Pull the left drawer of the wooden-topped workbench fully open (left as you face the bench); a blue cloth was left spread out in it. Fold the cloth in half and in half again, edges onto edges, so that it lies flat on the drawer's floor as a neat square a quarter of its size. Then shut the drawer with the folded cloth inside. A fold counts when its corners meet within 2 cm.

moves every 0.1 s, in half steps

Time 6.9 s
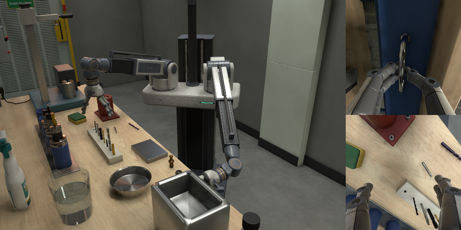C524 R404643585500600501597500475126t500425646i512574647m488574647e418588605 L509692489413512452489401494000t500505645i512493647m488493647e564674541

L533496519t500471480i500524486m500524486
R501496503 L552496530t500471479i500525485m500525485
L572496544501500498500t500472480i500524486
L584498551502500497500i500523487m500523487
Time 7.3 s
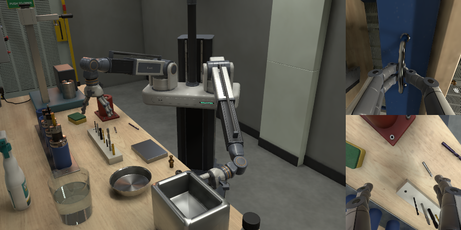C524 R404643585500600500597500475126t500425646i512574647m488574647e418588605 L515692492413513453489401494000t500501643i512496645m488496645e570673545

L587498553502502497500t500475483
L588500551502502497500
L590500552502502497500t500476482i500520488
R502496501 L591498555502502497500
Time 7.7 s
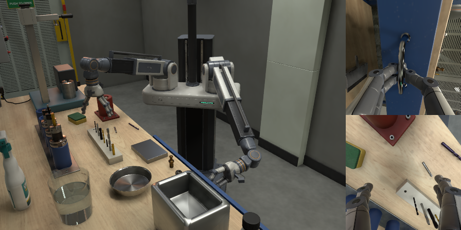C524 R404642585500600500597500475126t500425646i512574647m488574647e418588605 L535692504413516454486401493000t500500643i512498645m488498645e585671554

L593500556502502497500
L591500555503502495500
R501498503 L591500555503502495500
L591500555502502497500
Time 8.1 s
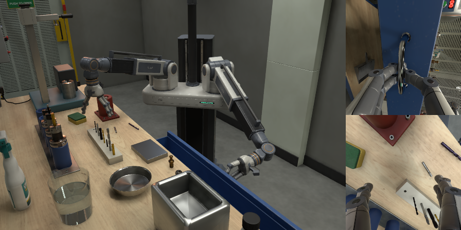C524 R404642585500600500597500475126t500425646i512574647m488574647e418588605 L551692513413519455483402492000t500499642i512498645m488498645e600669563

L591500555502502497500
L591500555503502495500
L591500555503502495500
L589500554
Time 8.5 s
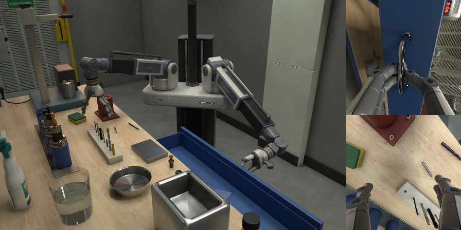C524 R404642585500600500597500475126t500425646i512574647m488574647e418588605 L569692524413522456480402490000t500499642i512498644m488498644e615667572

L587502553502502497500
L584502551502502497500
L579500548t500476483
L574500545501502498500
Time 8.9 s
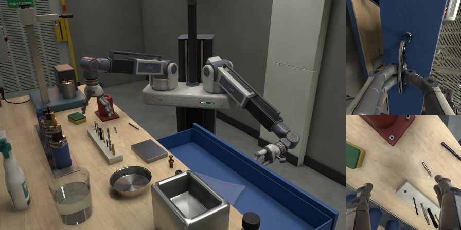C524 R404642585500600500597500475126t500425646i512574647m488574647e418588605 L588692535413524457478403490000t500499642i512498644m488498644e629667580

L570500543
L563500539501500498500
L554500534501500498500
L544500528
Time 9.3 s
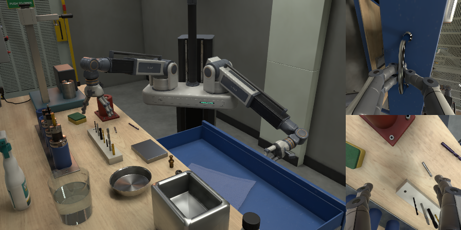C524 R404642585500600500597500475126t500425646i512574647m488574647e418588605 L601692542413526457477403489000t500499642i512499644m488498644e639666586

L537500524501502498500
L532500521
L530500520
L525500517
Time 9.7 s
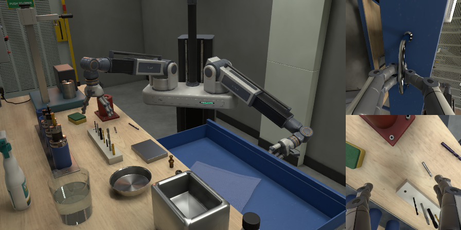C524 R404642585500600500597500475126t500425646i512574647m488574647e418588605 L607692546413527458476404489000t500499642i512499644m488498644e645666589

L517500510
L514500508
hold
Lt500475482
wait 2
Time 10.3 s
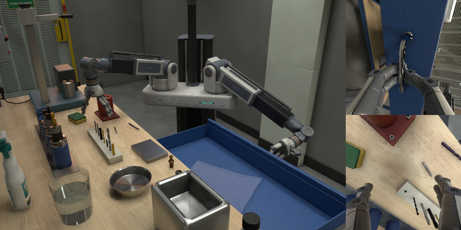C524 R404643585500600501597500475126t500425646i512574647m488574647e418588605 L608692547413527458476404489000t500500643i512499644m488499644e646666589

R509494501500498500500t500508500i500492500m500492500 Lt500487492i500510495m500510495
R516492500500496500500t500512500i500488500m500488500 L512500507t500501500i500501500m500501500
R530490496500494500500t500511500i500489500m500489500 Lt500501500i500499500m500499500
R538488494500492500500t500509499i500490499m500490499 L509498505t500501499i500498499m500498499
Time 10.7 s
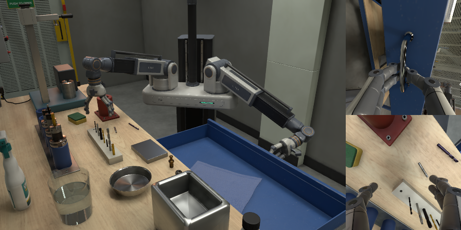C524 R408641584500600501598500478107t500437646i512562647m488562647e421587604 L609692547413527458476404489000t500504644i512497645m488497646e646666589

R549486491500488500500t500507500i500489500m500489500 L505498503t500501499i500497499m500497499
R554484490500486500500t500506500i500489500m500489500 Lt500508500i500492500m500492500
R559484490500486500500t500506500i500488500m500488500 Lt500520500i500482501m500483501
R560486488498484499500t500507500i500489500m500489500 L505496503t500524500i500482502m500481501
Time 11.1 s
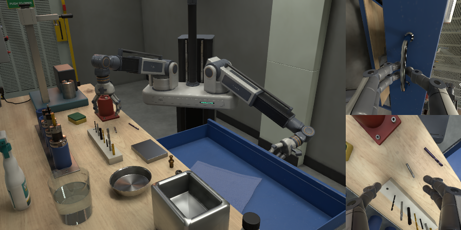C524 R418639582500600501599500487089t500444646i512550647m488550647e430585602 L609693547413527458476404489006t500512644i512490645m488489645e647666589

R565488487498482499500t500507500i500489500m500489500 L512494507t500516501m500486501
R572490486500482500500t500508500i500488500m500488500 L523490513t500505501i500493501
R581494484500480500500t500509500i500488500m500488500 L536486521503500499500
R589498482500478500500t500509500i500488500m500488500 L545480526504498498500i500498500
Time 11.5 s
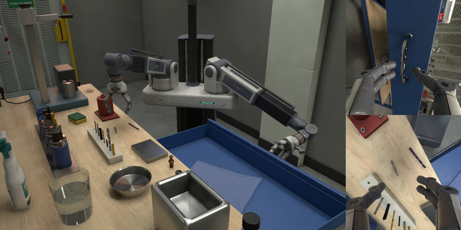C524 R436637578499600500600501502063t500455646i512534647m488534647e443584600 L615691550413527458475404488034t500527645i512476647m488476646e651665591

R589500482501476498500t500509500i500489500m500489500 L542468524507496492500
R586500483499476497500t500510500i500495500m500495500 L533458519512494486500
R582504482498474499500t500512500i500495500m500495500 L519448511516490479500
R579506483498474499500t500512500 L508442507520488477500
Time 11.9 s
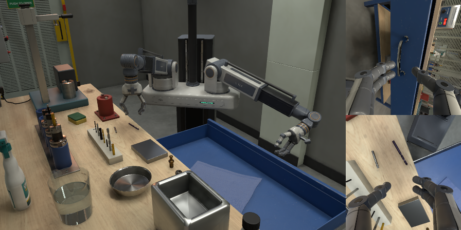C524 R454638574499600500598501521042t500467646i512526647m488526647e458584597 L621682553420541457466409477034t500526645i512475646m488475646e654652596

R575508486501474498500t500504499i500495499m500495499 L499436502523488476500
R575510486501474498500t500512496i500489497m500489497 L495434497524488475500
R575514486500476500500t500503500i500501500m500501500 L491436492523488472500
R573516485498476499500i500503501m500503501 L484438488523488472500
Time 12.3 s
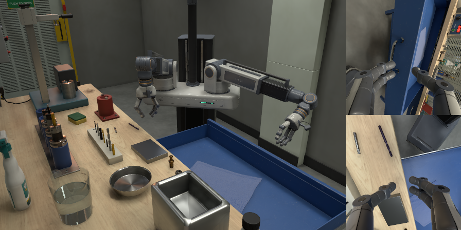C524 R470641571499600501592500538028t500476644i512521646m488521646e471587594 L621670552434563459452423459034t500526645i512475646m488475646e645631595

R573518485498474499500 L479442484524486475500
R573522485498474499500 L473446480524486475500
R572526486501474498500i500501500m500501500 L467454474522488474500
R571528485501474498500 L461462468522488474500
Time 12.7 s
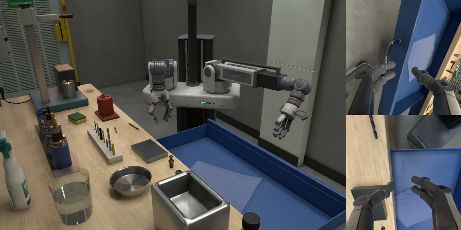C524 R485646567500600501583500555033t500474646i512525647m488525647e484591591 L615660547452581466443442442034t500526645i512475646m488475646e632613589

R568532486498476499500 L455472462522486474500
R570536487498476499500 L450480458524488475500
R571540485500478500500 L447490451520490477500
R573544485500480500500 L444502445519490479500
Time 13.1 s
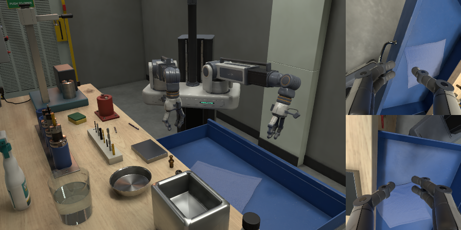C524 R500655563499600500573500568034t500474646i512525647m488525647e496597588 L605658538470593477440463429034t500526645i512475646m488475646e615604577

R575552486498482499500 L443516439516490479500
R575556486499484497500 L443528435515490481500
R573560485499486497500 L447546440514492483500
R570566487500486500500 L454560448513492485500
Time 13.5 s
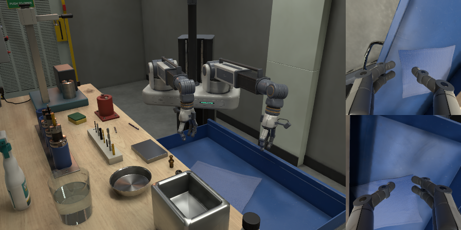C524 R515666560500600500565500576034t500474646i512525647m488525647e509607584 L595664527483597486441478422034t500526645i512475646m488475646e599606559

R564572488500486500500 L465574461513492485500
R556574491498486499500 L473582471514492483500
R543572493498488499500 L480580482513492485500
R533566496498488499500 L487570490510494487500
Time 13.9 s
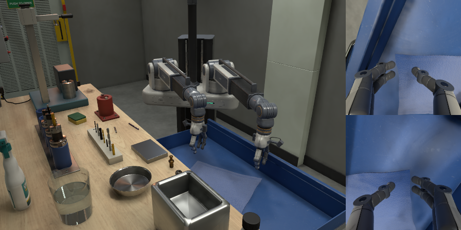C524 R527684557499600500557500582034t500474646i512525647m488525647e519620581 L589683520496600497445495417034t500526645i512475646m488475646e589619547

R521548496 L493550496508496491500
R510530499498494499500 L497530498506498494500
R503512502 L499512502502498497500
hold
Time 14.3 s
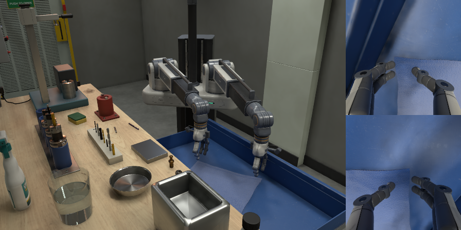C524 R530690557500600500554500584034t500474646i512525647m488525647e522627581 L589690519500600500446500416034t500526645i512475646m488475646e586626544

R499496502
L499496502
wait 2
R499496502
R498494503
hold
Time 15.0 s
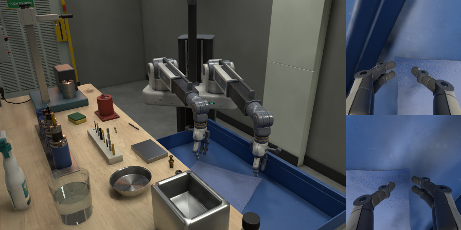C524 R529689557500600500554500584034t500474646i512525647m488525647e522626581 L589690519500600500446500416034t500526645i512475646m488475646e585626544

R499496502
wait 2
R497508501 L498506503
R496518500500498500500 L496518502500498500500
R494528499 L495528504
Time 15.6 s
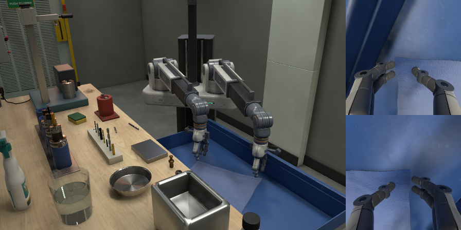C524 R529691557500600500553500585034t500474646i512525647m488525647e521628581 L588692519500600500447500415034t500526645i512475646m488475646e585628544

R491534499503498499500 L495532504500498500500
R493532500 L497530505
R497524501 L498524503
R501518503 L499516502
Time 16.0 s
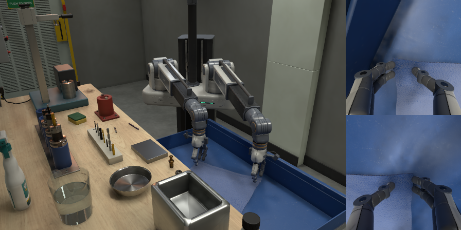C524 R528698556500600501553499585034t500474646i512525647m488525647e520634579 L588698520500600500447500415034t500526645i512475646m488475646e585634544

R501510503 L499510502
R499504502
hold
hold
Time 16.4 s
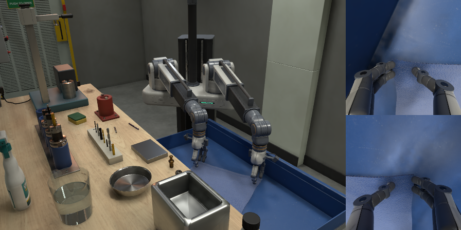C524 R528700556500600501552499585034t500474646i512525647m488525647e520635579 L588700520500600500447500415034t500526645i512475646m488475646e585635544

hold
R501500503 L499500502
R501504503 L499504502
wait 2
R500502500
Rt500500499
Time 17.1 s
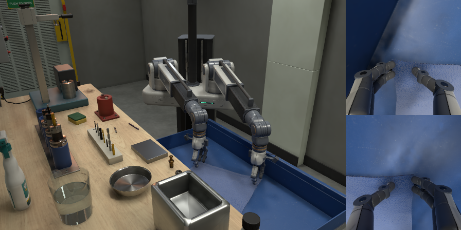C524 R528700556500600501552499585033t500474646i512525647m488525647e520635579 L588701520500600500447500415034t500526645i512475646m488475646e585636544

Ri500501500 Lm500499501
L499502502
L499506502i500499501
Lt500500501
Rt500500501
Rm500501500
hold
Rt500503500i500497500m500496500 Lt500495500i500504500m500503500
Rt500505500i500496500 Lt500494500i500505500m500505500
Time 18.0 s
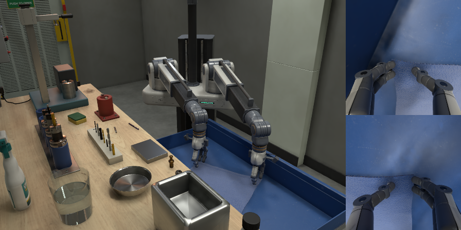C524 R528700556500600501552499585034t500474645i512525646m488525646e520636579 L588701520500600500447500415033t500526646i512475647m488476647e585636544

Rm500495500 Lt500494500i500505500
Rt500505500i500496500m500495500 Lt500494500i500505500m500505500
Rt500505500i500496500m500495500 Lt500494500i500505500m500504500
Rt500505500i500496500m500495500 Lt500494499i500505500m500504500
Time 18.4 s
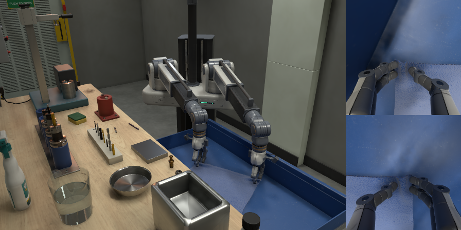C524 R528700556500600501552499585022t500480645i512520646m488519646e520636579 L588701520500600500447500415020t500518646i512482646m488481646e585636544

Rt500505500i500496500m500495500 Lt500494499i500505500m500504500
Rt500505500i500496500m500495500 Lt500495500i500505500m500504500
Rt500505500m500495500 Lt500496500i500504500m500504500
Rt500504500i500496500m500495500 Lt500496500i500504500
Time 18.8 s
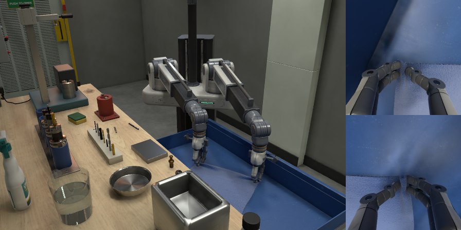C524 R528700556500600501552499585013t500485645i512516646m488514646e520636579 L588701520500600500447500415010t500513645i512487646m488485646e585636544

Rt500504500m500495500 Lt500496500i500504500m500503500
Rt500504500i500497501m500495500 Lt500496500i500504500m500503500
Rt500505500i500496501m500495500 Lt500496500i500504500m500504500
R499502502t500505500i500496500m500494500 Lt500501500i500505500
Rt500500499i500494500m500494500 Lt500501500i500505500m500505500
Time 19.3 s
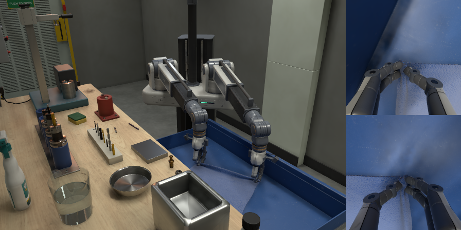C524 R528700556500600501552499585005t500488646i512513647m488509647e520635579 L588701520500600500447500415004t500510646i512490647m488487647e585636544

Rt500500499i500493499m500493499 Li500506500m500505500
Rm500492499 Li500506500m500505500
Ri500493499 Li500507500m500506500
Ri500493499 Li500501499m500506499
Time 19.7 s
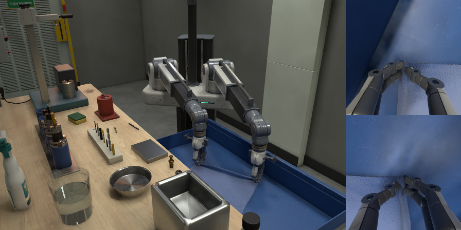C524 R528700557500600501552499585004t500485646i512508648m488504648e520635579 L588701520500600500447500415003t500513646i512494648m488491648e585636544

Ri500493499m500498499 Lm500507499
Rt500514494i500489495m500488494 Lt500492497i500507497m500506497
Rt500526486i500481489m500479488 Lt500480490i500517492m500515492
Rt500535478i500474484m500473483 Lt500470482i500526487m500524487
Rt500534479 Lt500468479i500527484m500526485
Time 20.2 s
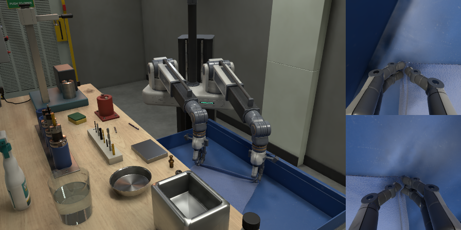C524 R528700556500600501552499585000t500487645i512505646m488501646e520636579 L588701520500600500447500415000t500511645i512496647m488495646e585636544

Lt500469480m500523487
Ri500477487
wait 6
R498494503 L500496500501500498500
R499482506501502498500 L499486502503502499500
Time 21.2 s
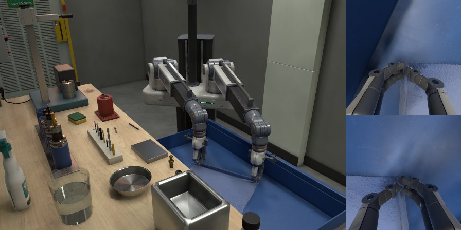C524 R528700557500600501552499585000t500488645i512503646m488501646e520635580 L587701520500600501447501415000t500510645i512496646m488495645e584636544

R499464513504504498500 L497466505504504498500
R501446519505506496500 L494446506505506496500
R502432524507508495500 L492432509507508492500
R503424527508510493500 L490422510508510493500
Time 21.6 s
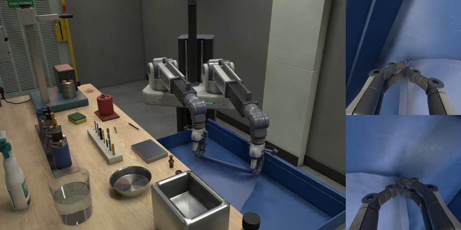C524 R529688561504600505556494582000t500488645i512503646m488501646e519627581 L586689522504600505443506418000t500510645i512496646m488496645e582628544

R502420529508510493500 L490418510508510493500
R504420530511510493500 L490418510508508493500
R503420532511510493500 L489418512511510493500
R503420532508510493500 L489418512511510493500
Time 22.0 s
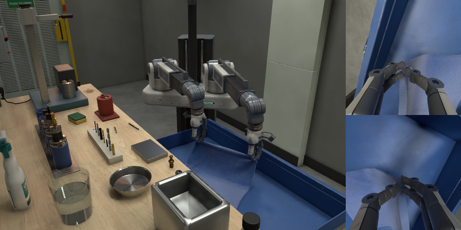C524 R530674566509599510561486578000t500488645i512503646m488501646e517614584 L585675523509599510438513422000t500510645i512496646m488496645e578614542

R502420533508510493500t500531481 L488418514508510493500
R504424533511510493500 L489420515508510493500
R504432530508510493500 L489428512508508493500
R502442524507508495500 L491440508507506495500
